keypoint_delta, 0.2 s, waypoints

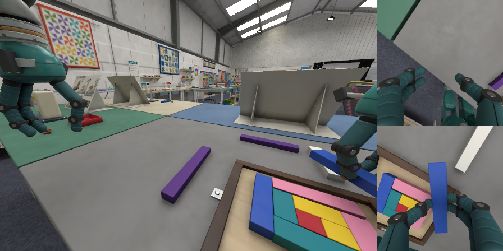R 289 139 172, -1 100 0, 100 1 3, 25, tips 0 -22 145, 12 19 146, -12 19 147. L -280 88 248, 0 100 0, 99 0 15, 57, tips 0 38 145, 12 -36 147, -12 -37 147. Base. Camera 219, 0 33 94, 100 0 0

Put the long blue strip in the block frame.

R475500484515500494485500502t500512496i500493497m500489496 L500500500504499501495500499t500500500i500500500m500500500 B500500500
